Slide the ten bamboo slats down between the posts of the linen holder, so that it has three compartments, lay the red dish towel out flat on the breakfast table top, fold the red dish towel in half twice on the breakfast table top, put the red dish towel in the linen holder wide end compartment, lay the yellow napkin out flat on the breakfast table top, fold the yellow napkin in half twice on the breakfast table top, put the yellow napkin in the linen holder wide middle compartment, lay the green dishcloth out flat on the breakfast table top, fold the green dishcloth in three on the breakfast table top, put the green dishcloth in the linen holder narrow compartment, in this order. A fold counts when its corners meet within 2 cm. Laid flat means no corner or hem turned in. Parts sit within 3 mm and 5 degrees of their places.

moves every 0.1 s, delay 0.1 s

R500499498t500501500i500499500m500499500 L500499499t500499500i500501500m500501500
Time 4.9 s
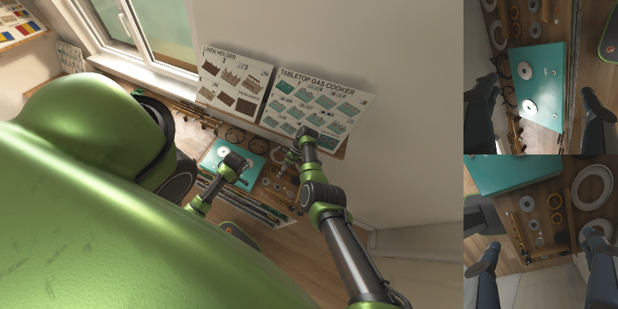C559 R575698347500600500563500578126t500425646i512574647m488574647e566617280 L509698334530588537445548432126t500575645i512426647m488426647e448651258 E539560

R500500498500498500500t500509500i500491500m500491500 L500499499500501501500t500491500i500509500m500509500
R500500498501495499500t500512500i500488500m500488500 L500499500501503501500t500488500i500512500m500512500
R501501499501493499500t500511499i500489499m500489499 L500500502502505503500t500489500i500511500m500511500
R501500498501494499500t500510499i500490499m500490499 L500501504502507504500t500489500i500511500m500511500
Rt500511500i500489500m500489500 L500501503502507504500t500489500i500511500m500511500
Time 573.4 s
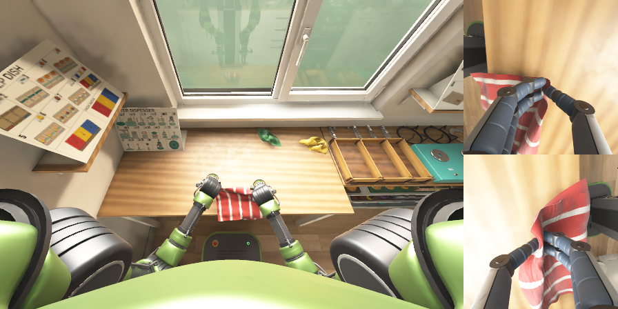C558 R533716318500600498489498401001t500492645i512508646m488510646e563651222 L474715325500600498490502599000t500511645i512499645m488500646e437653232 E500558

R500504531 L500506533
R501504531 L500506533
R501505530 L500506533
R502505529 L499506533
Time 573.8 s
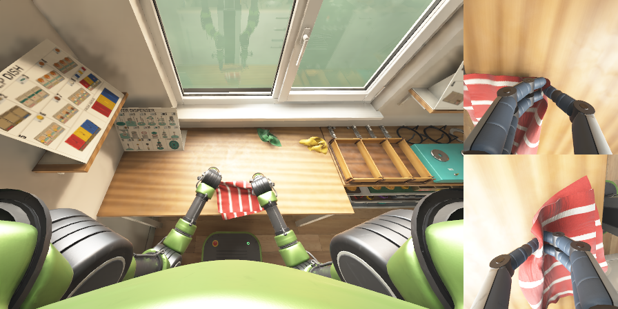C558 R533718328500600498489498401001t500492645i512508646m488510646e559653230 L474717336500600498490502599000t500511645i512499645m488500646e441654241 E500558

R501506529 L498506533
R501506529 L499506533
R501507530 L499506533
R501507531 L499506532
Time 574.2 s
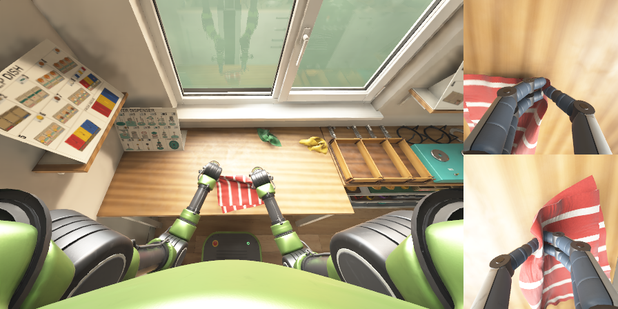C558 R533720338500600498489498401001t500492645i512508646m488510646e556654239 L474719347500600498490502599000t500511645i512499645m488500646e445654250 E500558

R500507531 L499506532
R500506530 L499506531
R501506529 L499506531
R502505529 L500506531
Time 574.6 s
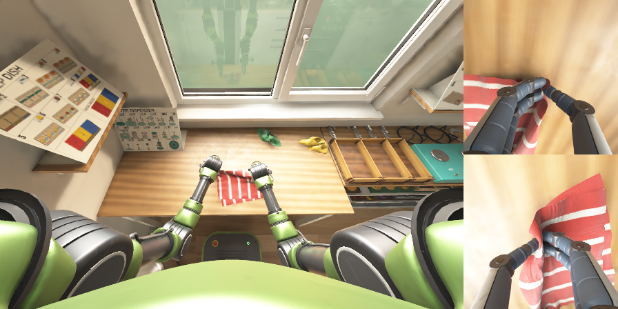C558 R533722347500600498489498401001t500492645i512508646m488510646e553654248 L474722357500600498490502599000t500511645i512499645m488500646e448653259 E500558

R502505527 L499505528
R502505525 L499505525
R502504519 L498504519
R501503514 L499503514
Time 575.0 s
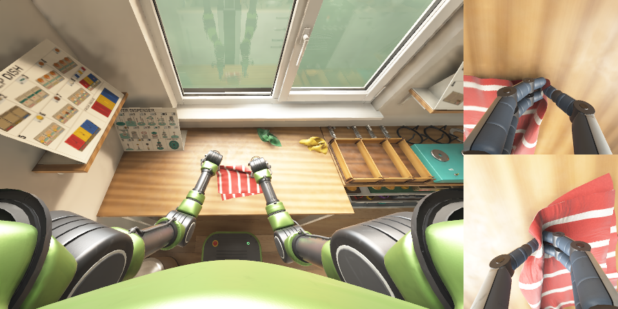C558 R533724356500600498489498401001t500492645i512508646m488510645e551654256 L474724366500600498490502599000t500511645i512499645m488500646e451651268 E500558

R501502508 L499501509
hold
L499500501
hold
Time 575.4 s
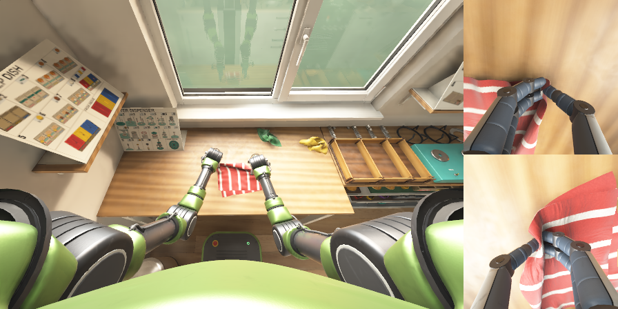C558 R533724360500600498489498401001t500492645i512508646m488510645e550653260 L474724370500600498490502599000t500511645i512500645m488500646e451650272 E500558

hold
Rt500496498i500506500m500504501
Rt500480502
Rt500473505
Rt500471504
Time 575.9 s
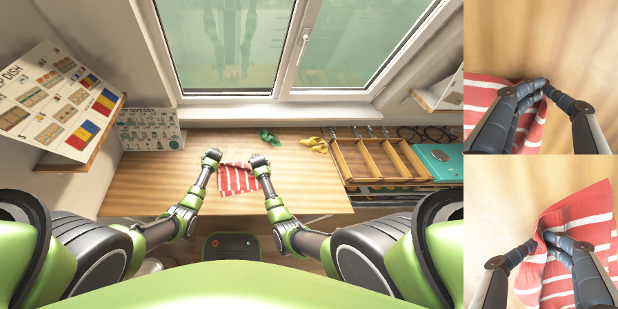C558 R534724360500600498489498401014t500481646i512513646m488512646e550653261 L474724370500600498490502599000t500511645i512499645m488500646e451650272 E500558

Rt500474500
Rt500478497
Rt500482496
hold
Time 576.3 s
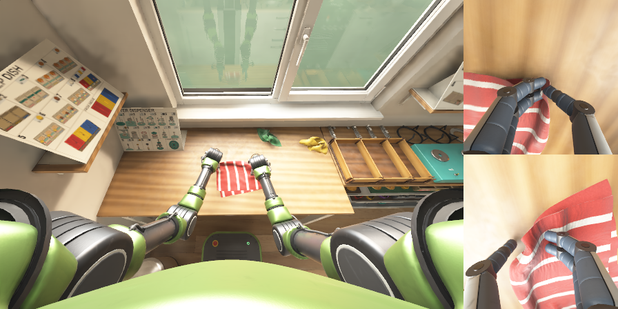C558 R534724360500600498489498401048t500449647i512514646m488514646e550653260 L474724370500600498490502599000t500511645i512499645m488500646e451650272 E500558

Rt500495499
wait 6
R499500499
hold
hold
hold
hold
R500497501
R500496505
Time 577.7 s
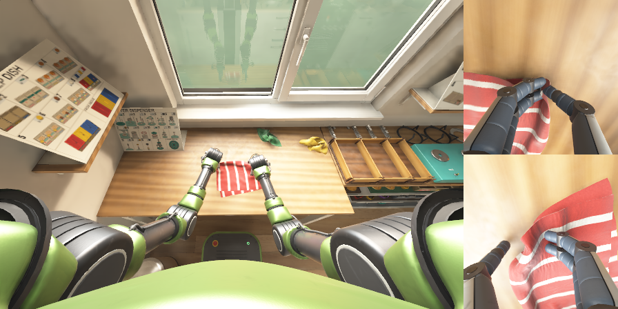C558 R533725360500600498489498401056t500441645i512514646m488514646e550653260 L474724370500600498490502599000t500511645i512499645m488500646e451650272 E500558

R502495512
R504496519
R505498525
R505499529
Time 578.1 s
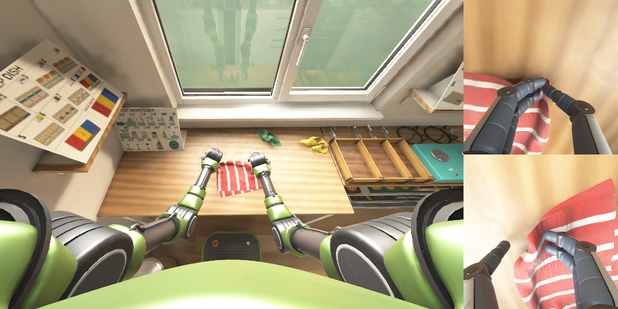C558 R534724363500600498489498401056t500441645i512514646m488514646e550653263 L474724370500600498490502599000t500511645i512499645m488500646e451650272 E500558

R506500531
R507500532
R507501531
R506502530
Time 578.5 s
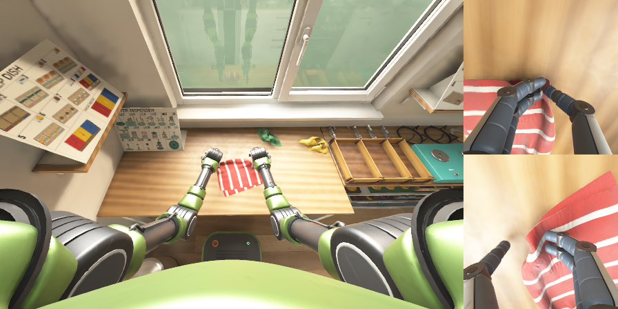C558 R536724373500600498489498401056t500441645i512514646m488514646e549650273 L474724370500600498490502599000t500511645i512499645m488500646e451650272 E500558

R505502528
R504502525
R504501520
R504500515
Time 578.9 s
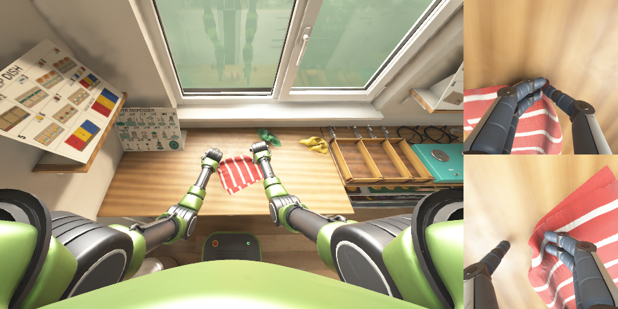C558 R537725382500600498489498401056t500441645i512514646m488514646e548646283 L474724370500600498490502599000t500511645i512499645m488500646e451650272 E500558

R503499509
hold
hold
hold
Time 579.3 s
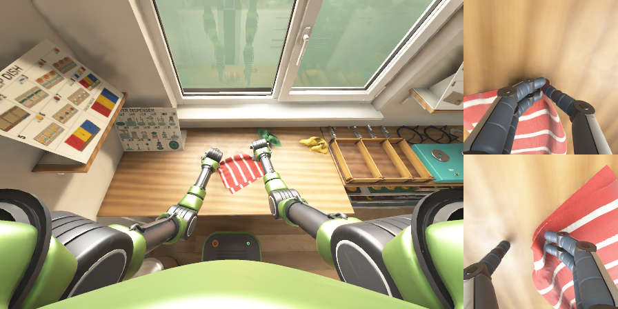C558 R538725386500600498489498401056t500441645i512515646m488514646e548644287 L474724370500600498490502599000t500511645i512499645m488500646e451650272 E500558

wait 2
R501493498
R502487497
R503477496
R505472496500501501500
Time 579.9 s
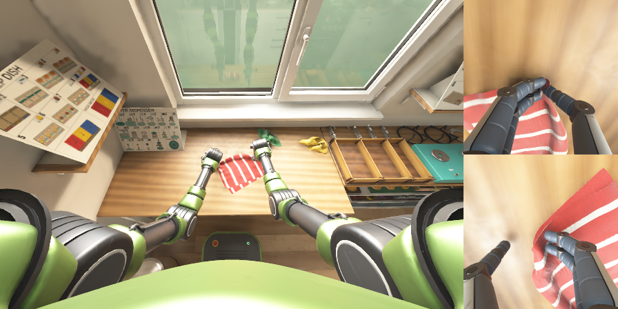C558 R539724386500600498489498401056t500441645i512515646m488514646e548645286 L474724370500600498490502599000t500511645i512499645m488500646e451650272 E500558

R512471500500503503500
R519475504500505506500
R527481509500507508500
R532486511500509510500
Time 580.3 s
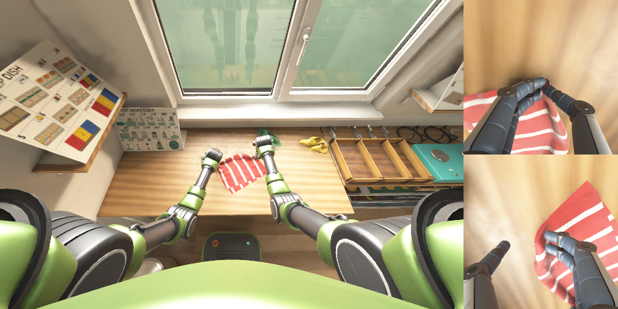C558 R542715386498600499487498401056t500441645i512515646m488514646e550646284 L474724370500600498490502599000t500511645i512499645m488500646e451650272 E500558

R535490512500510511500
R535493512500510511500
R530495510500509509500
R524495509500507507500
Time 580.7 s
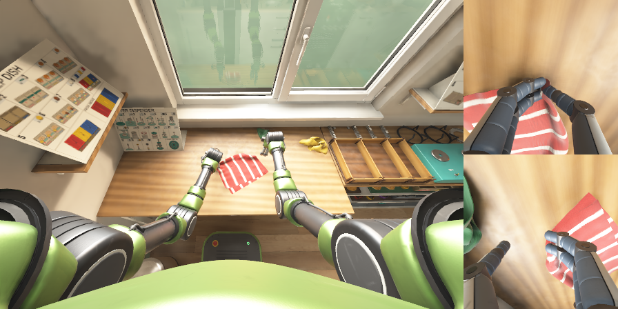C558 R552712390486599499477496403056t500441645i512515646m488514646e554645287 L474724370500600498490502599000t500511645i512499645m488500646e451650272 E500558

R515497506500505505500
hold
hold
hold
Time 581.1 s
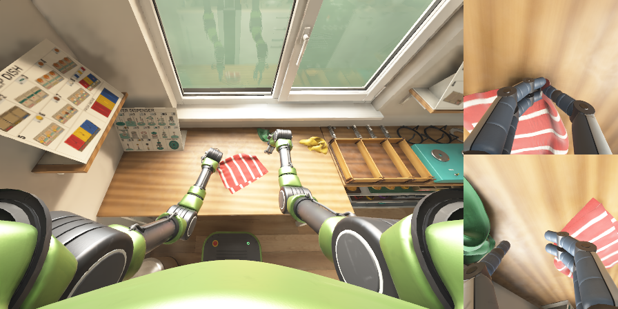C558 R558711392479598500471494404056t500441645i512515646m488514646e557643290 L474724370500600498490502599000t500511645i512499645m488500646e451650272 E500558

hold
Rt500513500i500529500m500529500
Rt500505500i500532501m500533501
Rt500493500i500541500m500541500
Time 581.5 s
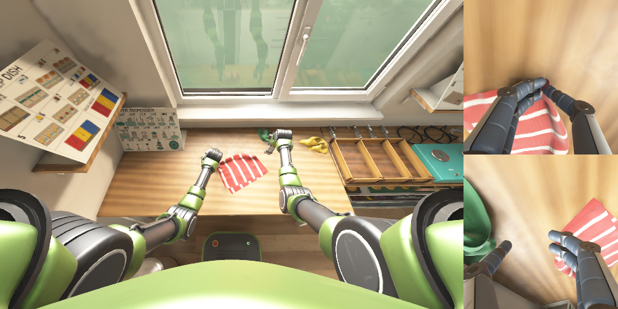C558 R558711393479598500471494405063t500447646i512528648m488528648e557643290 L474724370500600498490502599000t500511645i512499645m488500646e451650272 E500558

Rt500482500i500531499m500534499
Ri500522499
Ri500511499
Ri500505499m500503499
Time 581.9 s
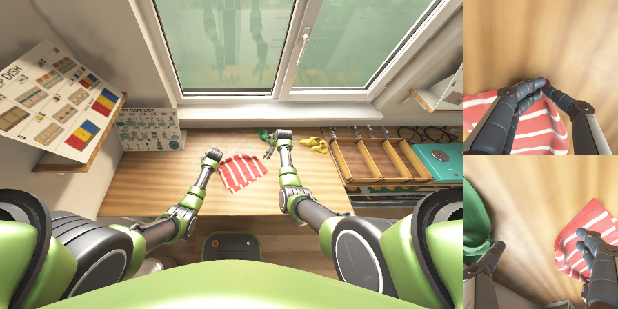C558 R558711393479598500471494405117t500432646i512565647m488566647e557643290 L474724370500600498490502599000t500511645i512499645m488500646e451650272 E500558

hold
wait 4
R493499498500498498500t500508500i500491500m500491500
R486499496500497497500t500512500i500488500m500488500
R476499495501494494500t500511500i500488500m500488500
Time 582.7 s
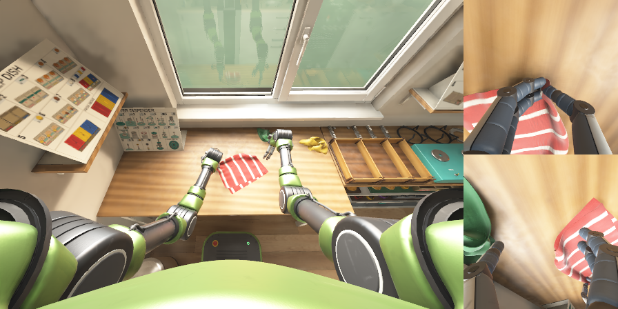C558 R558711392479598500471494404116t500433646i512566647m488565647e557643290 L474724370500600498490502599000t500511645i512499645m488500646e451650272 E500558

R468498495501492493500t500511500i500488500m500488500
R462498494501491492500t500511500i500488500m500488500
R460499493501491491500t500511500i500488500m500488500
R459500492501490491500t500511500i500488500m500489500
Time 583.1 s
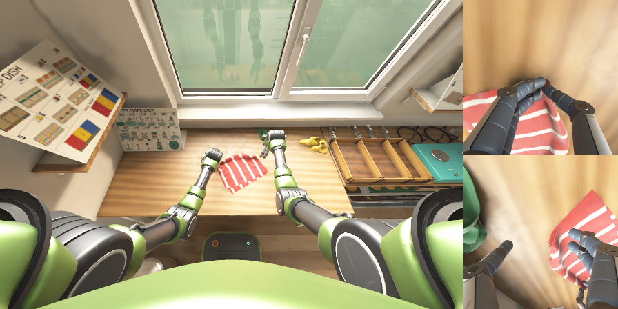C558 R549711391486599500478497403085t500448646i512550647m488550647e553644288 L474724370500600498490502599000t500511645i512499645m488500646e451650272 E500558

R460501493501490491500t500510500i500495500m500495500
R463505494501491492500t500504500i500495500m500495500
R468511494501492493500t500502500m500498500
R477521494t500508498i500492499m500492499
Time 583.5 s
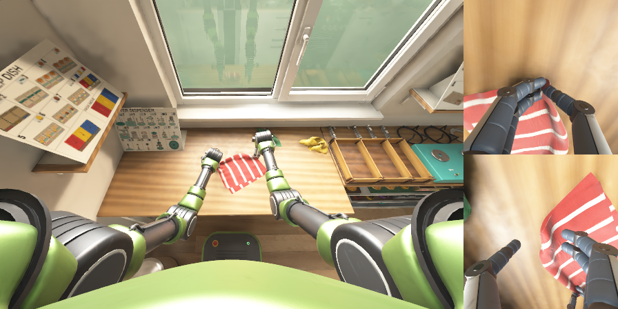C558 R537711389496600500488499401064t500459646i512540647m488540647e548645286 L474724370500600498490502599000t500511645i512499645m488500646e451650272 E500558

R486528495t500504500i500498500m500498500
R493530496500499499500t500499500i500501500m500501500
R496526497t500497501
R497517498t500498500
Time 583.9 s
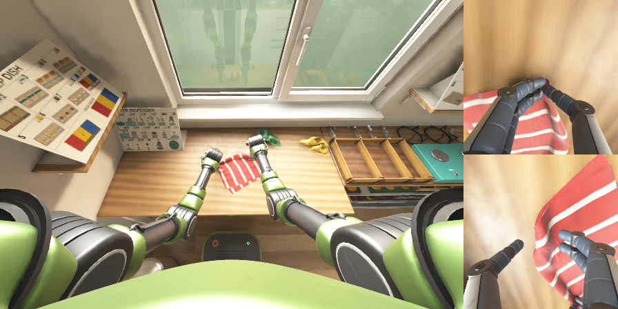C558 R531719388500600500493500400056t500463645i512536646m488537646e546644287 L474724370500600498490502599000t500511645i512499645m488500646e451650272 E500558

hold
hold
hold
hold
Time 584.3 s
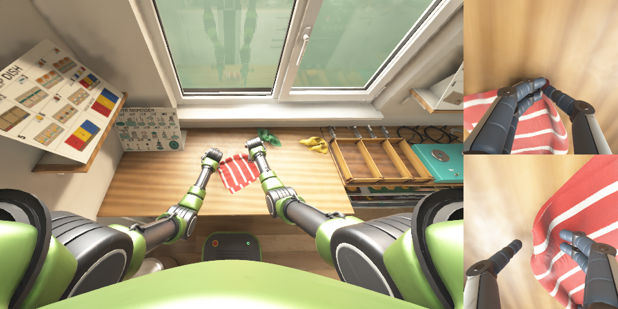C558 R530723388500600500493500400060t500461645i512538646m488538646e545644288 L474724370500600498490502599000t500511645i512499645m488500646e451650272 E500558

R501500496t500505500i500495500m500495500
R500501494
Rt500505500i500495500m500495500
Rt500505500i500495500m500495500
Rt500505500i500495500m500495500
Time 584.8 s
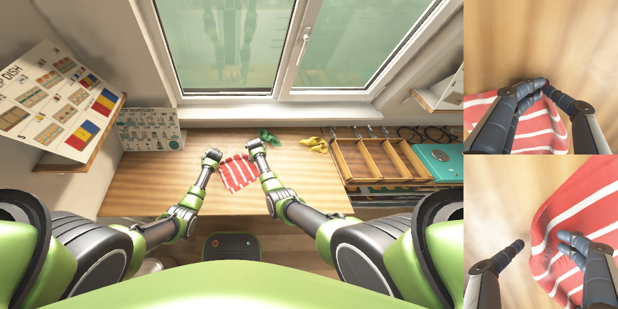C558 R530724387500600500493500400051t500466645i512533646m488534646e545644287 L474724370500600498490502599000t500511645i512499645m488500646e451650272 E500558

Rt500505500i500495500m500495500
Rt500505500i500495500m500495500
Rt500505500i500495500m500495500
Rt500505500i500495500m500495500
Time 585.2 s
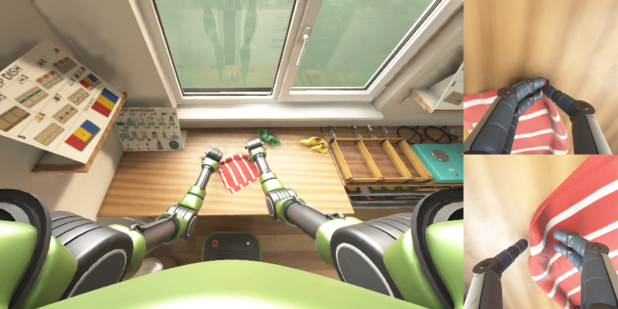C558 R530724386500600500493500400039t500471646i512528646m488528646e545644287 L474724370500600498490502599000t500511645i512499645m488500646e451650272 E500558

Rt500505500i500495500m500495500
Rt500505500i500495500m500495500
Rt500505500i500495500m500495500
Rt500505500i500495500m500496500
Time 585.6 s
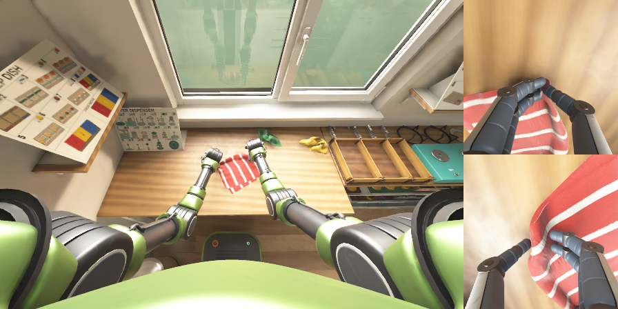C558 R530724386500600500493500400027t500478645i512522646m488522646e545644287 L474724370500600498490502599000t500511645i512499645m488500646e451650272 E500558

Rt500505500i500495500m500496500
Rt500505500i500495500m500495500
Rt500505500i500495500
Rt500505500i500495500m500495500
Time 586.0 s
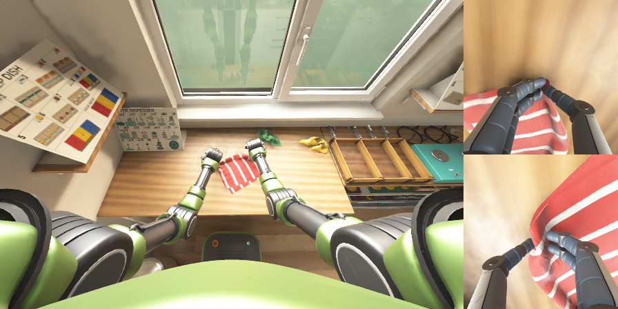C558 R530724386500600500493500400016t500484646i512516647m488517646e545644287 L474724370500600498490502599000t500511645i512499645m488500646e451650272 E500558

Rt500505500i500495500m500495500
Rt500505500i500495500m500495500
R500498499501500500500t500505500i500495500m500495500
R500495499502500500500t500506500i500494500m500495500
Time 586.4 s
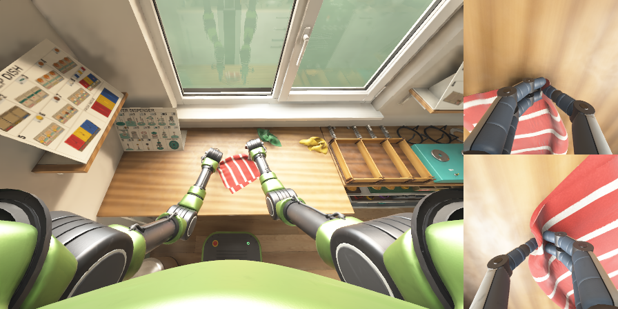C558 R530724386500600500493500400006t500489646i512511647m488513647e545644287 L474724370500600498490502599000t500511645i512499645m488500646e451650272 E500558

R500490498504500500500t500506499i500493499m500494499
R501483496507500499500t500503499i500492499m500493499
R501477493510500499500i500491498m500492499
R501473492511500499500i500496498
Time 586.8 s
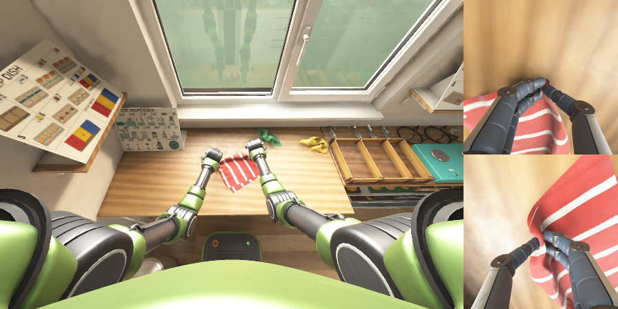C558 R530722386500600502493502400002t500491647i512510648m488511648e546646284 L474724370500600498490502599000t500511645i512499645m488500646e451650272 E500558

R500471493512500499500m500491499
R500470494512500499500t500510496i500490496m500492496
R499472494512500499500t500521489i500481491m500484491
R500476495510500499500t500531481i500473486m500476486
